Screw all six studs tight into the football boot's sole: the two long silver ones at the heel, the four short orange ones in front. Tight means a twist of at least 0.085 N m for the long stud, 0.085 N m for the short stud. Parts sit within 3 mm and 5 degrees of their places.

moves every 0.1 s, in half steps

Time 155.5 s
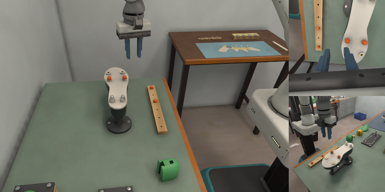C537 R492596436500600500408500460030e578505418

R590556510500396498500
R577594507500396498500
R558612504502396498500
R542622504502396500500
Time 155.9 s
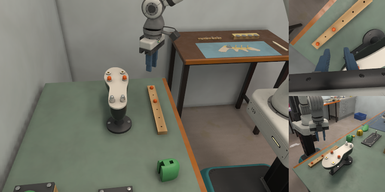C537 R508612437500600501460501408030e584502419

R529626504500396500500
R519622502500394498500
R510612500500400498500
R506584499500422500500
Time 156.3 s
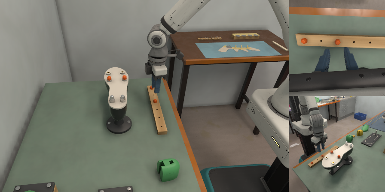C537 R513637438500600501532501405030e574509422

R504556501500450502500
R502526502500476502500
R500508500500492500500
hold
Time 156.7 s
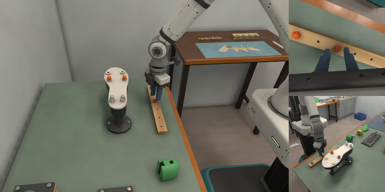C537 R514645438500600501553501415030e570513423

hold
R500510498
R500518498
R498522498
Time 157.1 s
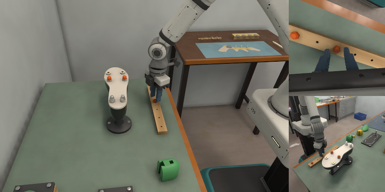C537 R514647437500600501553501415030e569514423

R498518500
R500514500
R500508500
hold
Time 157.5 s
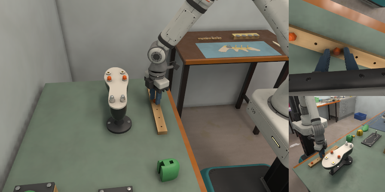C537 R513650437500600501553501415030e567516423

hold
R500498500500500500470
hold
hold
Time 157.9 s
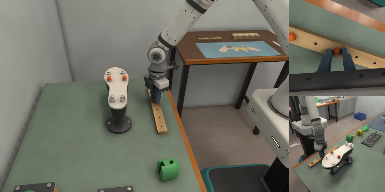C537 R513650437500600501553501415018e567516423

hold
hold
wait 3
R498480500
R493458504500496500500
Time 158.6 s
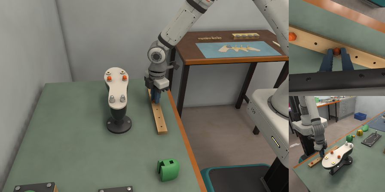C537 R513648437500600501553501415017e568515423

R479432506500474500500
R468420511500446500500
R458412513500420500500
R452412514500402498500
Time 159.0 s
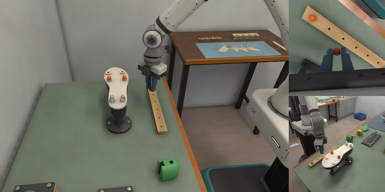C537 R507633439499600501579501439017e573510422

R444414516500394498500
R439420519500392500500
R431428520500392500500
R425438522500392500500
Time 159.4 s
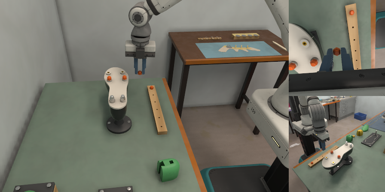C537 R494616443499600500599501511017e573510423

R425462522500392500500
R431482520500396500500
R448500515500418500500
R465508509500448500500
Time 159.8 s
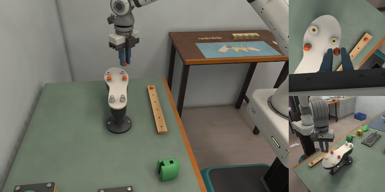C537 R480611447500600500568500573017e564519425

R485506505500474502500
hold
hold
R500500500
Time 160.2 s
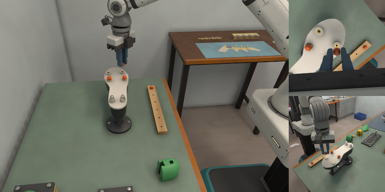C537 R478612448499600500560501580017e563520425

R500502500
R500512500
R500522500
R500526500
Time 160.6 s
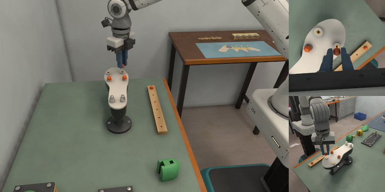C537 R478614448499600500560501580017e562521426

R500522500
R502516500
R500510500
R500506500
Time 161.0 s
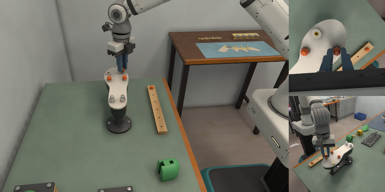C537 R478618448499600500560501580017e561522426

R500504500
hold
R500502500
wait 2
R500502500500548500500
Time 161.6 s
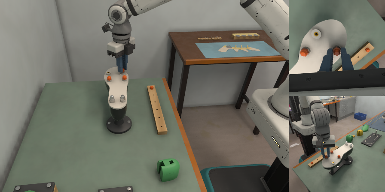C537 R478618448499600500560501580017e561522426

R500502500500596500500
R498502500500618500500
R498502500500620500500
R498502500500622502500
